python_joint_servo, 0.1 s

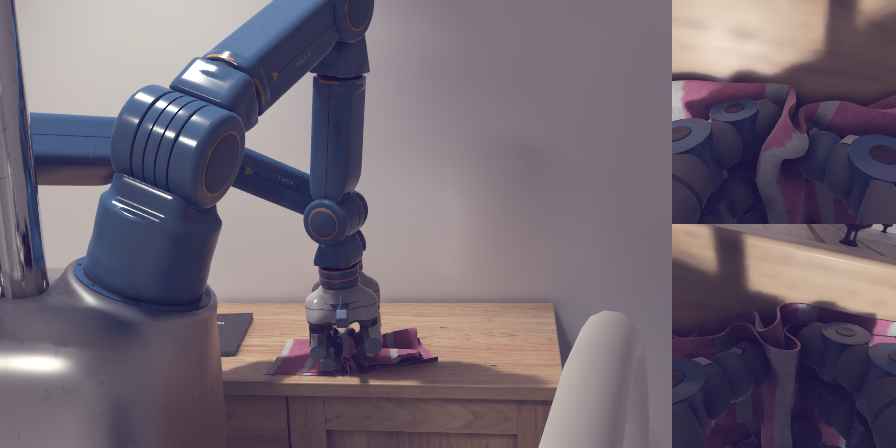R joints 12 50 -14 120 -95 8 -24, 384 -281 21, 8 -2 -100, -13 99 -3, 14, tips 0 -19 114, 15 15 115, -15 19 117. L joints -36 103 16 32 141 -61 -26, 464 -272 17, 4 -1 -100, 13 -99 2, 0, tips 0 10 110, 15 -9 113, -15 -8 112. Torso joints 252. Camera -969 -538 496, 96 19 -19, 18 -98 -5
right.servo_j([0.204, 0.874, -0.239, 2.093, -1.655, 0.134, -0.418])
right.gripper.move(0.014)
right.move_thumb(0.000, -0.019, 0.114)
right.move_index(0.015, 0.015, 0.115)
right.move_middle(-0.015, 0.019, 0.117)
left.servo_j([-0.625, 1.799, 0.284, 0.554, 2.469, -1.066, -0.446])
left.gripper.move(0.000)
left.move_thumb(0.000, 0.010, 0.110)
left.move_index(0.015, -0.009, 0.113)
left.move_middle(-0.015, -0.008, 0.112)
torso.move(0.252)

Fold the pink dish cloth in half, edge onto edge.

right.servo_j([0.202, 0.884, -0.246, 2.081, -1.607, 0.125, -0.464])
right.gripper.move(0.046)
right.move_thumb(0.000, -0.037, 0.117)
right.move_index(0.016, 0.036, 0.119)
right.move_middle(-0.014, 0.034, 0.119)
left.servo_j([-0.626, 1.822, 0.287, 0.517, 2.472, -1.080, -0.460])
left.move_thumb(0.000, 0.001, 0.103)
left.move_index(0.015, -0.001, 0.108)
left.move_middle(-0.015, -0.001, 0.107)
